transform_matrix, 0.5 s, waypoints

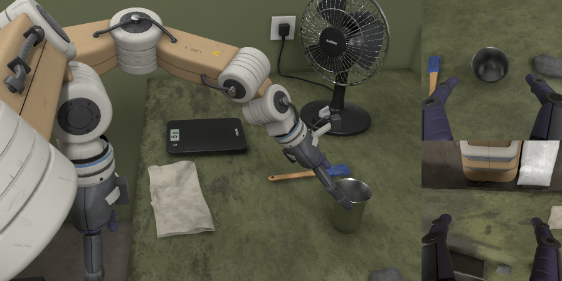R 283 20 235, 0 0 -100, 0 100 0, 126, tips 0 -74 146, 0 74 147. L 689 296 123, 64 0 -77, 0 -100 0, 110, tips 0 64 146, 0 -63 147. Camera 392 -383 678, 6 84 -54, 100 -7 -1
right matrix: -1.000 0.000 -0.002 0.283 0.000 1.000 -0.002 0.020 0.002 -0.002 -1.000 0.235; gripper: 0.126; thumb: 0.000 -0.074 0.146; index: 0.000 0.074 0.147
left matrix: 0.770 0.001 0.638 0.689 0.001 -1.000 0.000 0.296 0.638 0.001 -0.770 0.123; gripper: 0.110; thumb: 0.000 0.064 0.146; index: 0.000 -0.063 0.147

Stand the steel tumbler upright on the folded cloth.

right matrix: -1.000 0.000 -0.002 0.283 0.000 1.000 -0.003 0.020 0.002 -0.003 -1.000 0.235
left matrix: 0.766 0.001 0.643 0.702 0.003 -1.000 -0.002 0.297 0.643 0.003 -0.766 0.107; gripper: 0.098; thumb: 0.000 0.057 0.146; index: 0.000 -0.058 0.147
